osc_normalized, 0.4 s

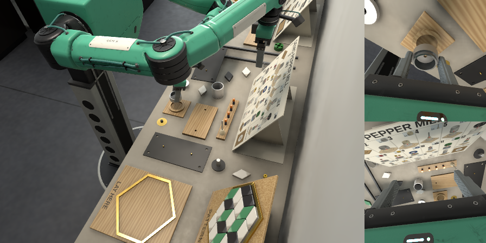R 656 47 330, 0 -1 -100, 0 -100 1, 110. L 324 0 81, -18 -11 -98, 50 -86 1, 50. Base. Camera 764 -791 975, -31 57 -77, 92 37 -10

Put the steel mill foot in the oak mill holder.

[0.002, -0.019, -0.001, 0.000, 0.000, 0.000, -1.00, 0.003, -0.016, 0.000, 0.000, 0.000, 0.000, 0.25, 0.001, -0.005, 0.000]
